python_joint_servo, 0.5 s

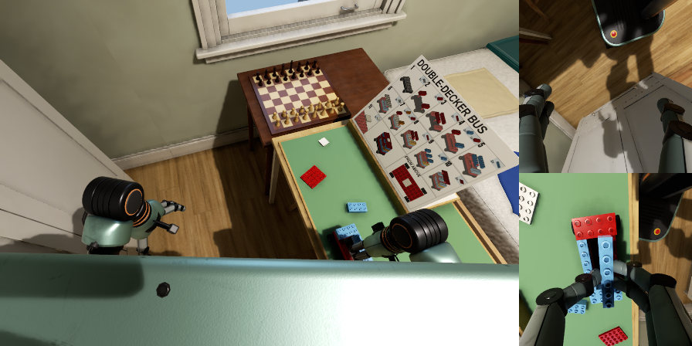R joints -36 28 134 24 -93 -86, 227 -286 136, -1 4 -100, -25 97 4, 9, tips 0 -12 145, 12 15 146, -12 14 146. L joints -25 12 141 11 -115 -12, 257 257 197, 0 0 -100, -93 36 0, 126, tips 0 75 145, 12 -74 147, -12 -74 147. Torso joints 835. Base. Camera 114 1 817, 46 1 -89, 2 -100 0
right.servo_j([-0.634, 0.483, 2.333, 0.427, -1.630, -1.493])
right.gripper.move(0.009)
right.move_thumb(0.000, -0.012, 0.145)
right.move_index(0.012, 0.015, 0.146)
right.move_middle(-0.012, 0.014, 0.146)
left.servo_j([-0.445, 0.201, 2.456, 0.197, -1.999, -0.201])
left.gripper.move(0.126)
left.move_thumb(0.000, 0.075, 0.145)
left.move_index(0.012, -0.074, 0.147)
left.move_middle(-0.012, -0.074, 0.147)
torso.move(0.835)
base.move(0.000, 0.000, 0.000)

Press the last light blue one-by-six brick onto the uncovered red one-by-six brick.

right.servo_j([-0.604, 0.267, 2.289, 0.262, -1.671, -1.722])
right.gripper.move(0.000)
right.move_thumb(0.000, 0.016, 0.129)
right.move_index(0.012, -0.009, 0.135)
right.move_middle(-0.012, -0.009, 0.135)
left.servo_j([-0.445, 0.203, 2.456, 0.200, -1.998, -0.199])
